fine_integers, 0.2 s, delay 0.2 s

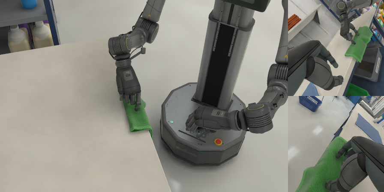R 642 -172 21, 0 0 -100, 67 74 0, 50, tips 18 9 148, 18 101 149, 7 52 88, -12 48 78, -26 46 71. L 749 142 139, 18 -34 -92, 0 94 -34, 14, tips 18 -34 148, 18 -78 149, 8 -52 88, -12 -48 78, -25 -47 71. Camera 1467 323 1120, -59 -32 -74, -48 87 1
64174,-17206,2114,11278,29301,-6,4975,1802,907,14779,1803,10127,14877,737,5196,8826,-1196,4816,7840,-2581,4624,7073,74878,14246,13947,-448,29219,-5169,1375,1753,-3363,14841,1782,-7817,14917,778,-5218,8833,-1166,-4810,7835,-2525,-4694,7059

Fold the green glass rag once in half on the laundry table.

64016,-17112,2002,8588,30325,-45,5310,1728,628,14764,1703,10327,14977,739,5200,8813,-1206,4830,7778,-2551,4626,7076,74898,14243,13928,-451,29222,-5174,1418,1735,-3363,14844,1764,-7772,14888,770,-5230,8856,-1176,-4832,7802,-2542,-4715,7024
